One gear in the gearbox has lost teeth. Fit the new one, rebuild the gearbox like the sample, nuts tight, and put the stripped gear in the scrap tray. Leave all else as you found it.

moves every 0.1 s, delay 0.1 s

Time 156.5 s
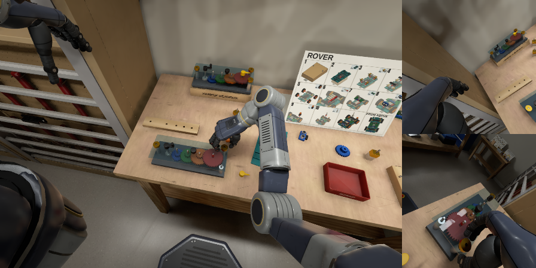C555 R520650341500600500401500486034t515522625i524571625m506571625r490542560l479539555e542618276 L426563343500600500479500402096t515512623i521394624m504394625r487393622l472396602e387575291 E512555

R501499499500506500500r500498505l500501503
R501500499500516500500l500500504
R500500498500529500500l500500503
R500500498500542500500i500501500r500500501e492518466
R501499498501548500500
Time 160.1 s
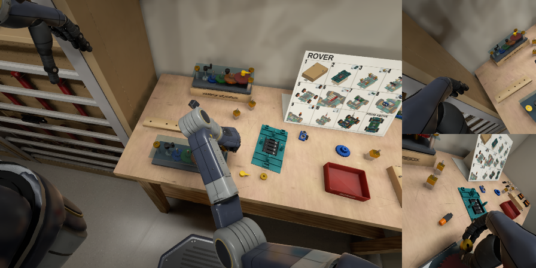C555 R520650341500600500589500546018t516530624i523562625m506564624r490540561l479539555e523621257 L427563343500600499479500402096t515512623i521394624m504394625r487393622l472396602e387575291 E512555

R502499499500459500500t501518494i499492497r500501497l500500498
R502500499500459500500m500494497l500501498e523514479
R502499499500459500500r500501498l500501498
R502499499500459500500t501518494m500494498r500501498
R502499500501459500500l500501499
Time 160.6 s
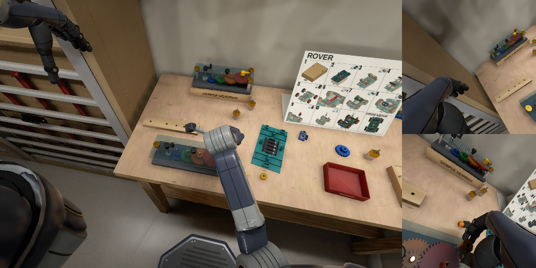C555 R520650341501600499530500595017t516531624i524562624m506563624r490541557l478540552e535629247 L426563344500600500479500402096t515512623i521394624m504394625r487393622l472396602e387575292 E512555

R502499500501459501500
R502499500500459501500r500501499l500501499
R502499500500459500500
R502498501501459500500
R502499501501459501500
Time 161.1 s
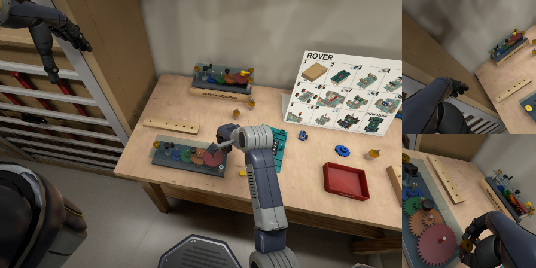C555 R520650341501600500454501589017t517530624i524562624m506563624r490542556l478542551e540630249 L426563344500600500479500402096t515512623i521394624m504394625r487393622l472396602e387575292 E512555

R501499501500459501500
R501498501500459501500e496490532
R501498501500459501500
R501498501500459501500t499518494m500495498r499501500
R500498501501459501500
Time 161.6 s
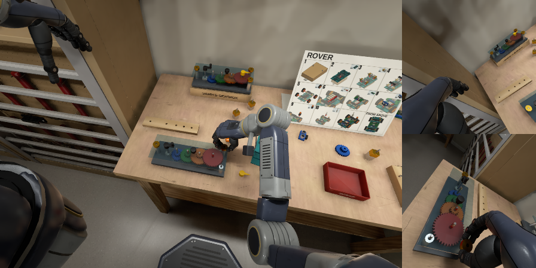C555 R520650341501600500405501530017t517531624i524562624m506563624r490542556l478542551e540624266 L426563344500600500479500402096t515512623i521394624m504394625r487393622l472396602e387575292 E512555

R500498501501464501500
R500498501500472500500
R500498501500482500500
Rt498518494
hold
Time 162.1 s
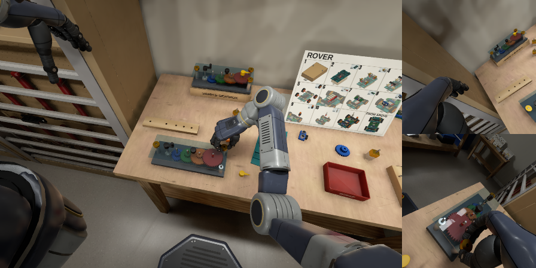C555 R520650341500600500401500487017t517531624i524562624m506563624r489543556l478542551e542618276 L426563344500600500479500402096t515512623i521394624m504394625r487393622l472396602e386575291 E512555

hold
Rt499509497i499496499m500498499
Rt501500500i500499500m500499500
Rt500498500i500501500m500501500
Rt500498500i500503500m500503500
Rt499497500i500504500m500504500
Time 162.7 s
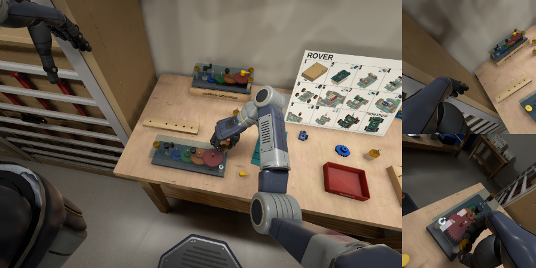C555 R520650341500600500401500487021t518528624i524563625m506564624r489543556l478542551e542618276 L426563344500600500479500402096t515512623i521394624m504394625r487393622l472396602e387575291 E512555

Rt499495500i500506500m500505500r500499502l500499501
R501499498500499500500t498495500m500504501r500499504l501497503
Ri500504500m500503501l501498505
Rt498499500m500502501r500499506l501499503
Rl500500502
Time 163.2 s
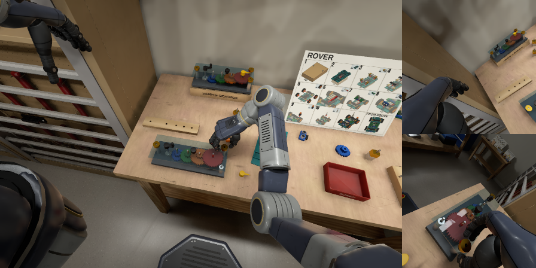C555 R520649341500600500401500486033t516522624i524570625m506570625r490542560l479539555e542618276 L426563343500600500479500402096t515512623i521394624m504394625r487393622l472396602e387575291 E512555

R501500499500506500500r500499504l500500502
R501500499500517500500i500500501r500499503
R500500499500529500500r500500502l501500502
R500499499500541500500e492517467
R501499498501549500500l500500502
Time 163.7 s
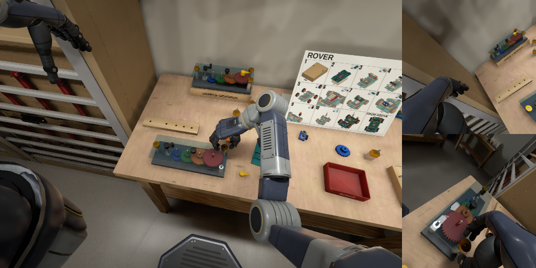C555 R520650341501600500402501520034t515522624i524571626m506571625r490540566l479539558e540623266 L426563343500600499479500402096t515512623i521394624m504394625r487393622l472396602e387574291 E512555

R501500498501551500500l500500502
R501500499500550500500
R501500499500550500500
R500500499501551500500
R499500499501551500500
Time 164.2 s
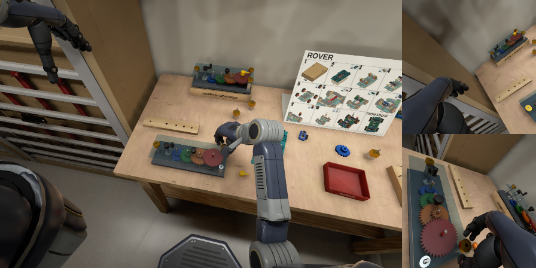C555 R520650341500600499461501592033t515522624i524571626m506571625r490541566l479539560e540630247 L426563344500600499479500402096t515512623i521394624m504394625r487393622l472396602e387574292 E512555

R500500499500551500500e487498496
R500500499500551500500
R499500499500551499500
R500500499500551499500
R500499498500551500500
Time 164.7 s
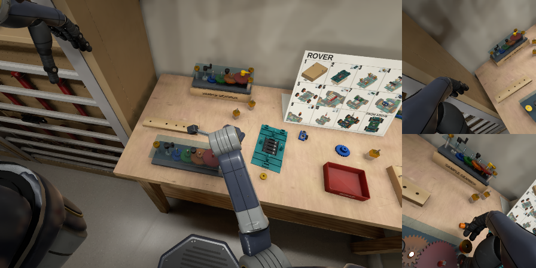C555 R520650342500600501555500584033t515522624i524571626m506571625r490541566l479539560e530627251 L426563344500600500479500402096t515512623i521394624m504394625r487393622l472396602e387575292 E512555

R500499498499551500500
R500499498499545499500
R501499499499535499500
R501499499499522500500
R501499499500509500500
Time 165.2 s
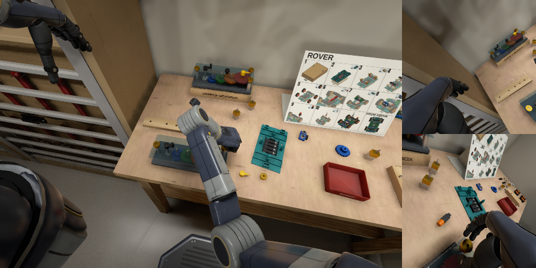C555 R521650341501600500598499518033t515522624i524571626m506571625r490541566l479539560e517616263 L426563343500600500479500402096t515512623i521394624m504394625r487393622l472396602e387574291 E512555

R501499498
hold
hold
hold
Rt500504500i500494500m500496500
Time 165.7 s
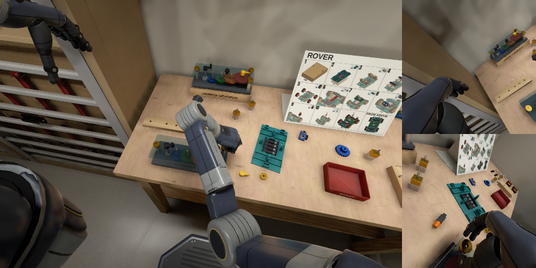C555 R520650341501600500599499514033t515522624i524571626m506571625r490541566l479539560e517616264 L426563343500600500479500402096t515512623i521394624m504394625r487393622l472396602e387574291 E512555

Rt500505500m500495500
Ri500493500m500495500
Rt500504500m500495500
Rt500504500
Rt500501500i500498499m500499500
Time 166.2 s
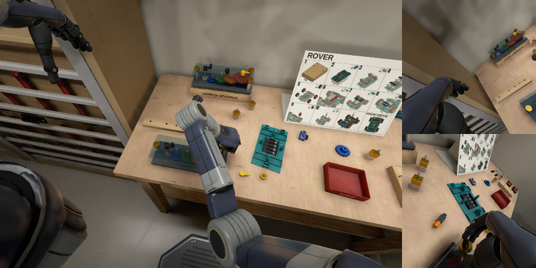C555 R520650341501600500599499514020t515528624i524562625m506564625r490541566l479539559e517616264 L426563343500600500479500402096t515512623i521394624m504394625r487393622l472396602e387574291 E512555

Rt500507498i499495498m500497498r500500499l500500499
Rt501515496i499491498m500493497r500500497l501500497
R501500499500499500500t502520493i498489497m499490496
R501499499500491500500t501516495i499491497m499493497r500500497l501501497e500503494
R501499499500482500500t501514496i499492498m500493498r500500497l501500497
R501499498500472500500l500500498
R501499498500463501500r500500497l500500498
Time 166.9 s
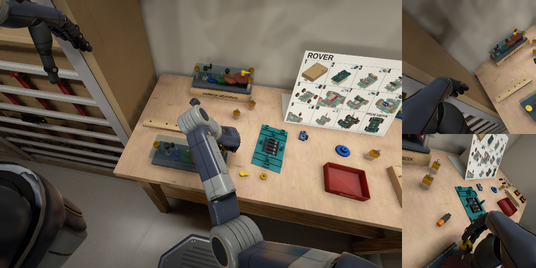C555 R521650341501600500592499540017t516529624i524561626m507563625r490540561l479539555e520620258 L426563343500600500479500402096t515512623i521394624m504394625r487393622l472396602e387575291 E512555

R501499499500460501500t500512497i498493498m499494498l500500498
R501499499500460500500t500511497i498494498m499495498r500501497l500501498
R501500499500460500500t499509497i499495498m500496498l500501498
R501500499500459500500t499508498i499496499m500497499r500501498
R501500499500459500500t499507498m500498499r500501498l500501499
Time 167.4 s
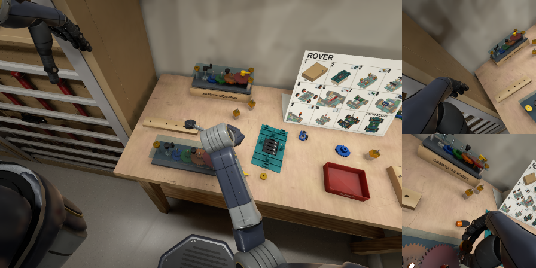C555 R520650342501600500537500593018t516528624i524561625m506562625r490541558l478540552e534628248 L426563344500600500479500402096t515512623i521394624m504394625r487393622l472396602e387575291 E512555

R501500499501460500500t500512497i499495498m500496498
R502500499500460501500t500515496i499493498m500494498r500502499
R502499499500459501500l500501500
R502499499500459501500t500518494i499492497m500493497
R502500500500460500500t500516495
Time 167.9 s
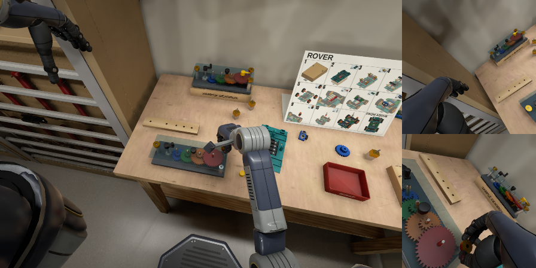C555 R520649341501600500460500592017t516529624i524560626m506562625r490543556l478542551e540630248 L426563344500600500479500402096t515512623i521394624m504394625r487393622l472396602e387575292 E512555

R502500500500460500500t500513497i499494498m499494498e495493524
R502499500500459501500m499495498
R502499500499459501500t500516495i498493498m499494498
R502500501499460500500t499514496m500495498
R501500501500460500500t499512496i499494498
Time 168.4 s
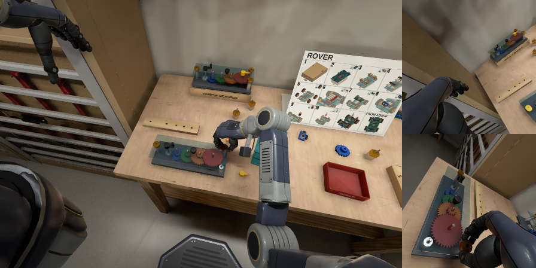C555 R520650341501600500407501537017t516529624i524561625m506562625r490543556l478542551e540625264 L426563344500600500479500402096t515512623i521394624m504394625r487393622l472396602e387575292 E512555

R501499501500461501500t498511497m500496499
R501499501499468501500t498511497m500497499
R501499501499477500500t498513496m500496498
R501499500500488500500
R501499500500496500500
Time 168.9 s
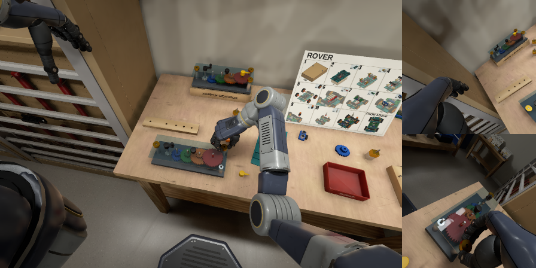C555 R520650341500600500401500487017t516529624i525561625m506562625r490543556l478542551e542618276 L426563344500600500479500402096t515512623i521394624m504394625r487393622l472396602e387575291 E512555

Rt498516496i498492498m500494498
Rt499519494i498491497m500492497
Rt499514496i498493498m500494498
Rt500505499i499498499m500498499
Rt500499500i500501500m500501500
Rt500498500i500502500m500502500
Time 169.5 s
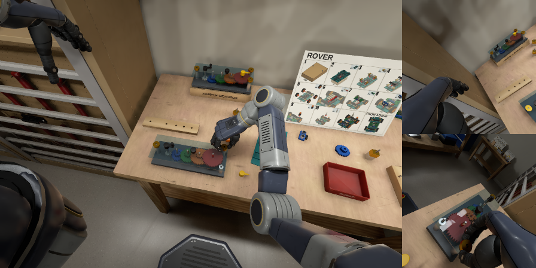C555 R520649341500600501401500486018t516529624i524561626m507563625r490543556l478542551e542618276 L426563344500600500479500402096t515512623i521394624m504394625r487393622l472396602e387575291 E512555

Rt500497500i500503500m500503500
Rt499496500i500504500m500504500
Rt499494500i500509500m500506500r500498503l501498503
Rt499496500i500507500r500499503l500499503
Rt499498500r500498506l500499504
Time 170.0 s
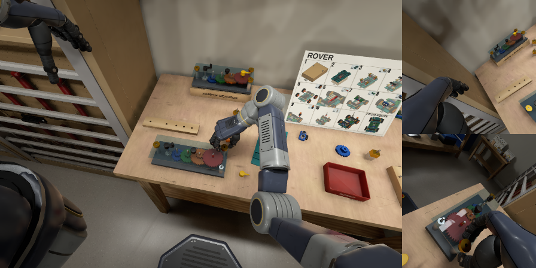C555 R520649341500600500401500486031t516523624i524569626m507569625r490542558l478541553e542618276 L426563343500600499479500402096t515512623i521394624m504394625r487393622l472396602e387575291 E512555

Rt499500500i499501500m500502500r500499503l500499502
R501499499500502500500l500500502
R501499499500511500500r500500502l500500502
R501500499500522500500
R501500498500535500500r500500502l500500502e492515472
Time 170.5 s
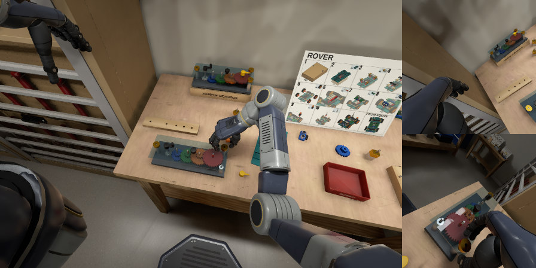C555 R520649341500600500400500498035t515522624i524572626m507572625r490541563l478540557e541620272 L426563343500600499479500402096t515512623i521394624m504394625r487393622l472396602e387575291 E512555

R500500498500546500500r500499503l501499503
R500500498501550500500l501499502
R501499499501551500500
R501499499500551500500
R500500499500550500500
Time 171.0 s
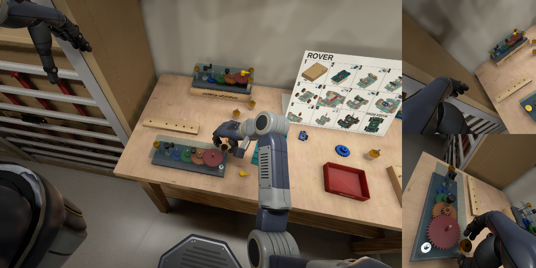C555 R520649341500600500436500577035t515522624i523572626m507572625r490540566l479539560e540629251 L426563343500600500479500402096t515512623i521394624m504394625r487393622l472396602e387575291 E512555

R500500499501550500500
R500500499501551500500
R500500499500551500500e483496501
R499500499500551500500
R499500499500551500500
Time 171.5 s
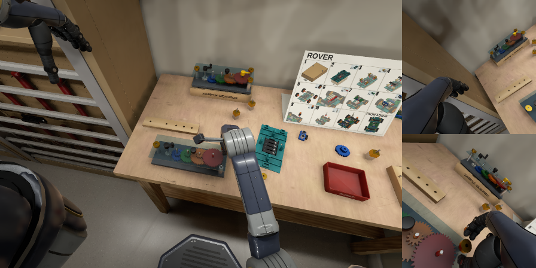C555 R520650342500600500528500596035t515522624i523572626m507572625r490540566l479539560e534629247 L426563344500600500479500402096t515512623i521394624m504394625r487393622l472396602e387575292 E512555

R500499499499551499500
R501500499499551499500
R501500498499550500500
R500499498499540500500
R500498499500528499500
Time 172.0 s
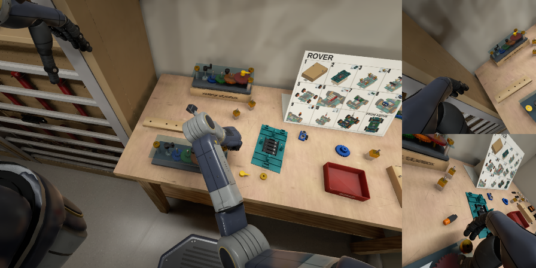C555 R520650341500600501594500533035t515522624i523572626m507572625r490540566l479539560e518618260 L426563344500600500479500402096t515512623i521394624m504394625r487393622l472396602e387575291 E512555

R501499498500515500500
R501499498499505500500
hold
hold
Rt500504500i500495500m499496500
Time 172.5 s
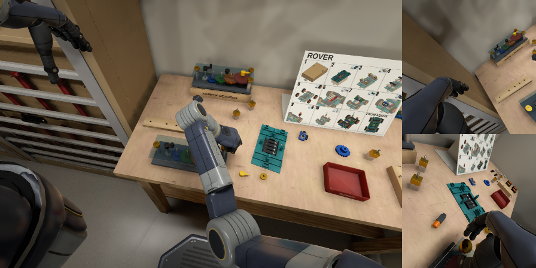C555 R520650341501600500599499514035t515522624i523572626m507572625r490540566l479539560e516615264 L426563343500600500479500402096t515512623i521394624m504394625r487393622l472396602e387575291 E512555

Rt500505500i500494500
Rt500505500i500494500m500496500
Rt500504500i500494500m500496500
Rt500504500i500496500m500496500
Rt500504500m500496500
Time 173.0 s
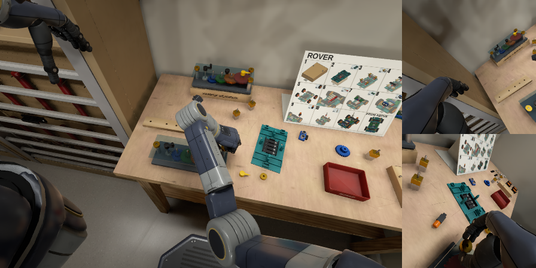C555 R520650341501600500599499514021t515528625i524563626m506565625r490540566l479539560e516615264 L426563343500600500479500402096t515512623i521394624m504394625r487393622l472396602e387575291 E512555

Rt500506498i500496498m500499499r500500499l500500499
Rt501512496i499494497m500497498r500500497l500500497
R501500499501499500500t501514496i499493498m500495498l501500497
R501500499501491500500i499493498r500500497
R501499499500482501500t501514496i499492498m500495498r500500497l501501498
R501499499500472501500t501515496i499491498m500494498l500500498
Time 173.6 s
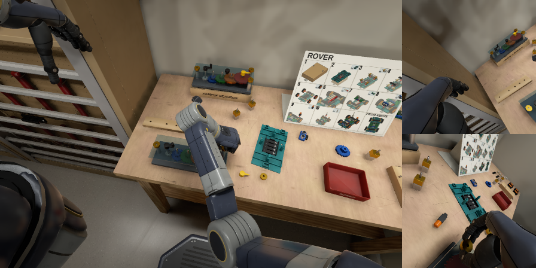C555 R520650341501600500597499524018t516530624i524562625m506564624r490540563l479539556e519618261 L427563343500600499479500402096t515512623i521394624m504394625r487393622l472396602e387575291 E512555

R501499499500463500500r500500497l500500498e519519477
R501499499500460500500t501516495r500500497l500500498
R501499499500460500500t501518495i498491497m499493498l500501498
R501499499500460500500t501520493i498490496m499492497r500501498l500501498
R501500500500459500500l500501498
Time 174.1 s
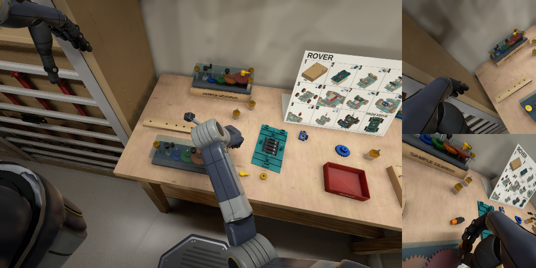C555 R520649341500600500558500581017t516530624i524561625m506563625r490540559l479540553e531627249 L426563344500600500479500402096t515512623i521394624m504394625r487393622l472396602e387575292 E512555

R501500499500459500500r500501499
R502499499501460500500i498491497r499501499l500501499
R502499500500460501500
R502499500500460501500
R502499500500459500500r500501499
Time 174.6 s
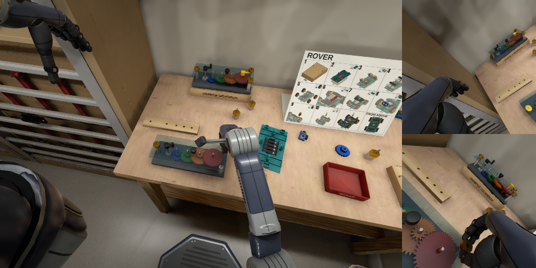C555 R520649341500600500483501599017t516530624i523561625m506562624r490541557l478542551e540630247 L426563344500600500479500402096t515512623i521394624m504394625r487393622l472396602e387575292 E512555

R502499500500459500500
R502499501500460501500e495493524
R502499500500460501500
R501499500500459501500
R501499501500459500500
